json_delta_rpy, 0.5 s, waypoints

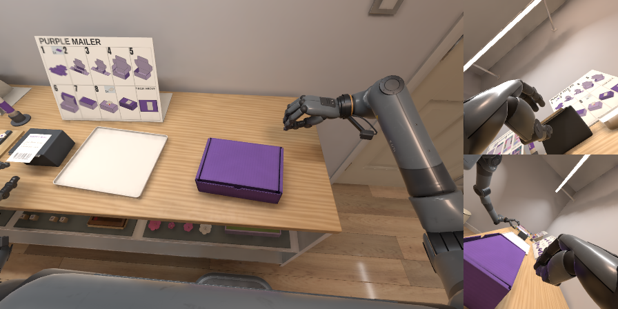R 553 -134 974, 4 57 -82, 6 82 57, 0, tips 16 47 121, 24 52 124, 6 50 124, -13 51 121. L 374 692 896, 96 0 -27, -27 0 -96, 39, tips 17 -19 124, 26 -74 124, 6 -75 125, -15 -75 121. Base. Camera 123 6 1402, 59 5 -81, 8 -100 0

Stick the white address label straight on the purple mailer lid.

{"right": {"position": {"x": 0.0, "y": 0.0, "z": -0.6}, "thumb": {"thumb_x": 7.0, "thumb_y": 31.2, "thumb_z": -19.4}, "index": {"index_x": -2.0, "index_y": -20.9, "index_z": -11.0}, "middle": {"middle_x": 0.0, "middle_y": -9.9, "middle_z": -5.6}, "ring": {"ring_x": -0.4, "ring_y": -0.1, "ring_z": 0.0}}, "left": {"position": {"x": 52.0, "y": 2.3, "z": 0.2}, "thumb": {"thumb_x": 0.1, "thumb_y": 0.1, "thumb_z": 0.0}, "index": {"index_x": 0.1, "index_y": -0.2, "index_z": 0.0}, "middle": {"middle_x": 0.0, "middle_y": 0.6, "middle_z": 0.1}, "ring": {"ring_x": -0.2, "ring_y": 0.3, "ring_z": 0.0}}, "base": {"forward": 0.0, "left": 0.1, "turn_left": 0.0}}
